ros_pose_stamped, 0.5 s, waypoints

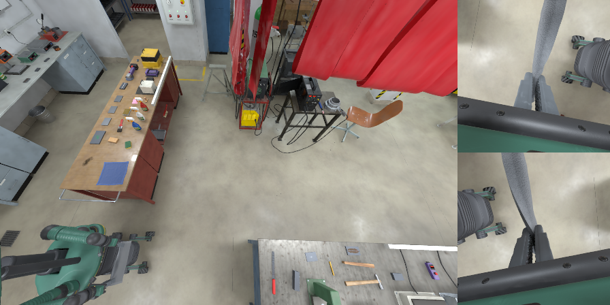R 461 -115 300, 18 19 -96, 98 0 19, 7. L 463 103 301, 18 -20 -96, -98 1 -19, 8. Base. Camera 1290 143 1745, 3 48 -88, 100 -3 2
right_pose: {position: {x: 0.4610, y: -0.1154, z: 0.3004}, orientation: {x: -0.695, y: -0.706, z: -0.135, w: 0.003}}
right_gripper: {position: 0.0073}
left_pose: {position: {x: 0.4625, y: 0.1033, z: 0.3013}, orientation: {x: 0.690, y: -0.711, z: 0.136, w: 0.003}}
left_gripper: {position: 0.0078}
base: {forward: 0.0000, left: 0.0000, turn_left: 0.000}

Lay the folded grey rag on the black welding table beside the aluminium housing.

right_pose: {position: {x: 0.4613, y: -0.1150, z: 0.3004}, orientation: {x: -0.695, y: -0.707, z: -0.134, w: 0.003}}
right_gripper: {position: 0.0054}
left_pose: {position: {x: 0.4629, y: 0.1036, z: 0.3012}, orientation: {x: 0.691, y: -0.710, z: 0.137, w: 0.002}}
left_gripper: {position: 0.0053}
base: {forward: 0.1549, left: -0.0008, turn_left: 0.011}
